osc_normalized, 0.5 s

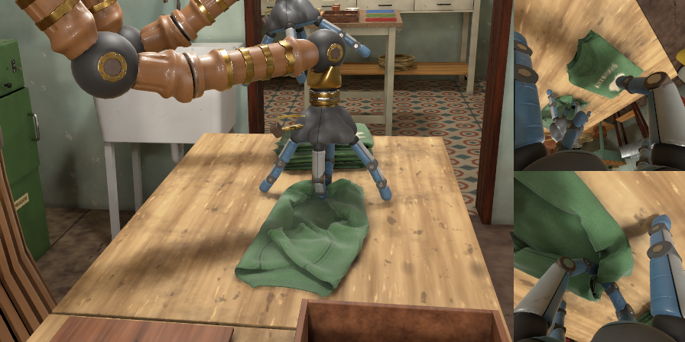R 684 21 15, 0 -3 -100, 24 97 -3, 2, tips 0 -14 173, 125 0 174, 0 8 169, -124 0 173. L 656 289 201, 21 -18 -96, 20 97 -14, 89, tips 0 54 179, 144 0 159, 0 -54 179, -146 0 158. Camera 611 -1205 500, -5 94 -34, 100 4 -3

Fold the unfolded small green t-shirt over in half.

[-0.012, -0.048, 0.001, 0.000, 0.000, 0.000, 0.74, 0.000, -0.055, 0.037, 0.101, 0.000, -0.080, 0.000, 0.100, 0.063, -0.130, 0.000, -0.090, 0.000, -0.001, 0.000, 0.000, 0.000, 0.000, 0.09, 0.000, 0.000, 0.000, 0.000, 0.000, 0.000, 0.000, 0.000, 0.000, 0.000, 0.000, 0.000]
